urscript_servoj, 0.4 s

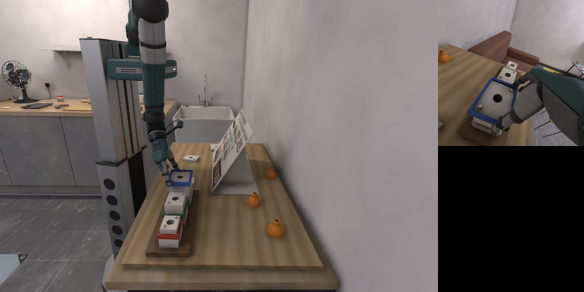R joints 54 78 127 -66 37, 303 -278 130, 39 7 -92, 13 -99 -2, 64, tips 14 -8 124, 16 99 125, 6 45 63. Torso joints 985. Base. Camera 626 -952 528, -21 91 -36, 97 24 2
servoj([0.9392, 1.3537, 2.2187, -1.1606, 0.6440])
rq_move(84)
set_thumb([0.014, -0.008, 0.124])
set_index([0.016, 0.099, 0.125])
set_middle([0.006, 0.045, 0.063])
set_torso([0.985])
set_base([0.000, 0.000, 0.0000])

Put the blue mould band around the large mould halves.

servoj([0.9405, 1.4037, 2.1739, -1.1663, 0.6429])
rq_move(125)
set_thumb([0.015, 0.032, 0.125])
set_index([0.017, 0.061, 0.126])
set_base([0.000, 0.000, 0.0001])
